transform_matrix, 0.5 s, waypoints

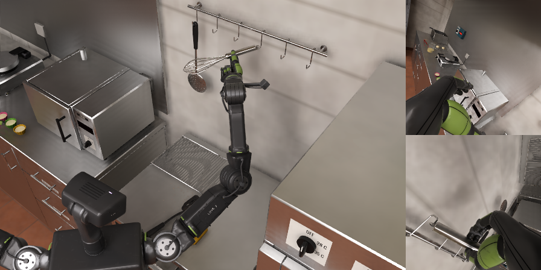R 552 -520 696, 89 -2 45, 44 -15 -88, 14, tips 15 32 124, 23 61 125, 7 61 125, -10 43 56, -22 42 51. L 438 316 623, 45 -79 -42, -87 -49 1, 96, tips 15 12 123, 21 -106 124, 4 -106 125, -13 -107 122, -28 -104 102. Camera -743 -270 1561, 72 -7 -69, -12 -99 -2
right matrix: -0.085 0.442 0.893 0.552 -0.989 -0.146 -0.023 -0.520 0.120 -0.885 0.450 0.696; gripper: 0.014; thumb: 0.015 0.032 0.124; index: 0.023 0.061 0.125; middle: 0.007 0.061 0.125; ring: -0.010 0.043 0.056; little: -0.022 0.042 0.051
left matrix: 0.209 -0.870 0.446 0.438 -0.360 -0.492 -0.792 0.316 0.909 0.005 -0.417 0.623; gripper: 0.096; thumb: 0.015 0.012 0.123; index: 0.021 -0.106 0.124; middle: 0.004 -0.106 0.125; ring: -0.013 -0.107 0.122; little: -0.028 -0.104 0.102

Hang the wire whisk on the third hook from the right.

right matrix: -0.085 0.443 0.893 0.549 -0.989 -0.144 -0.022 -0.520 0.119 -0.885 0.450 0.688; gripper: 0.000; thumb: 0.018 0.056 0.115; index: 0.021 0.048 0.120; middle: 0.005 0.048 0.119; ring: -0.010 0.044 0.056
left matrix: 0.209 -0.870 0.446 0.438 -0.360 -0.493 -0.792 0.316 0.909 0.005 -0.416 0.623
